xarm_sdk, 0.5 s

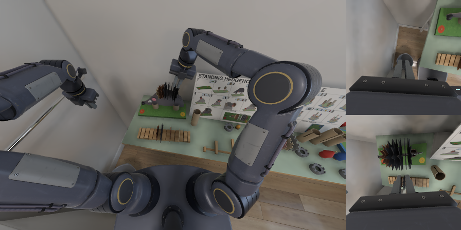R 519 -18 286, 7 26 -96, -7 -96 -27, 11. L 415 400 240, 16 12 -98, -8 -99 -14, 7. Base. Head 0 54. Camera 44 1 682, 58 0 -81, 0 -100 0
right.set_servo_cartesian([518.8, -18.3, 286.1, -164.4, -2.7, -5.1])
right.set_gripper_position(88)
left.set_servo_cartesian([414.9, 400.2, 239.8, -172.1, -8.4, -5.9])
left.set_gripper_position(57)
base.move(0.0, 0.0, 0.0)
head.move(-0.1, 54.5)

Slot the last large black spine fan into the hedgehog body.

right.set_servo_cartesian([453.8, 17.4, 255.7, -170.0, -4.5, -5.3])
right.set_gripper_position(102)
left.set_servo_cartesian([415.5, 399.8, 239.7, -172.0, -8.4, -6.0])
left.set_gripper_position(67)
base.move(0.0, 0.1, 0.0)
head.move(-0.2, 54.4)
